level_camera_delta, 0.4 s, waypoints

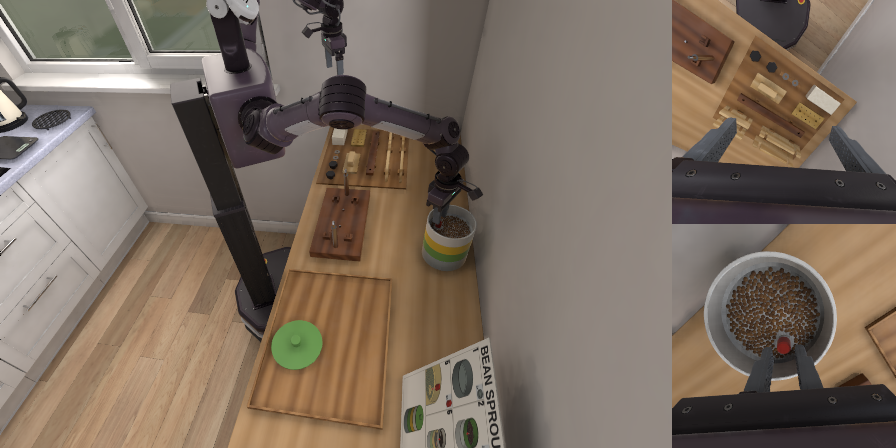R 258 790 748, 0 100 0, -68 0 -74, 25. L -42 562 1263, 0 100 0, -33 0 95, 110. Base. Camera 956, -5 73 68, 100 7 0

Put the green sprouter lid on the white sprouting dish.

R480465485500500500500 L500500500500500500500 B500500500
